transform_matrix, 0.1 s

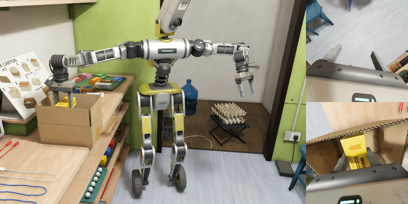R 431 -590 193, 0 0 -100, -31 -95 0, 54. L 408 397 180, 38 17 -91, 42 -91 1, 90. Base. Camera 1618 -411 675, -90 20 -38, 21 98 1
right matrix: 0.950 -0.312 -0.003 0.431 -0.312 -0.950 -0.001 -0.590 -0.002 0.001 -1.000 0.193; gripper: 0.054
left matrix: 0.822 0.420 0.384 0.408 0.384 -0.908 0.169 0.397 0.420 0.008 -0.908 0.180; gripper: 0.090
base: 0.000 0.000 0.000

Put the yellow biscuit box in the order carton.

right matrix: 0.950 -0.313 -0.001 0.430 -0.313 -0.950 -0.001 -0.589 -0.001 0.001 -1.000 0.147; gripper: 0.048
